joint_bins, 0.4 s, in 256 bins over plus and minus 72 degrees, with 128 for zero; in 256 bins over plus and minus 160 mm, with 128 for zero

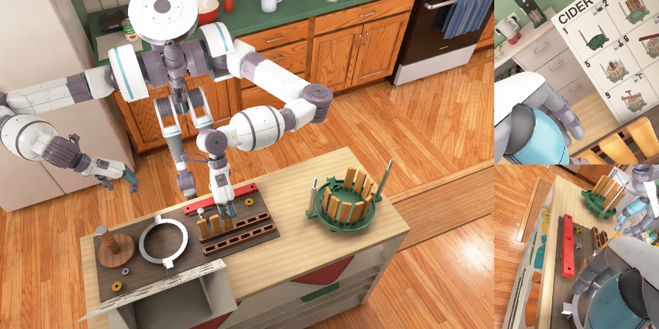R joints 69 92 -32 128 117 -64 -36, 490 -336 204, 0 0 -100, 35 94 0, 60, tips 21 18 153, 30 98 155, 6 98 154. L joints 113 31 -79 114 53 -93 78, 711 -18 178, 0 0 -100, -100 1 0, 26, tips 21 -35 153, 29 -82 155, 5 -82 155. Torso joints 421. Base. Camera 1389 -124 1252, -60 18 -78, 36 93 -6

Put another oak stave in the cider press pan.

128 128 128 128 128 128 128 128 128 128 128 128 128 128 128 128 128 124 129 126 129 123 130 129 39 128 124 128 129 133 128 128 132 128 128 128 128 128
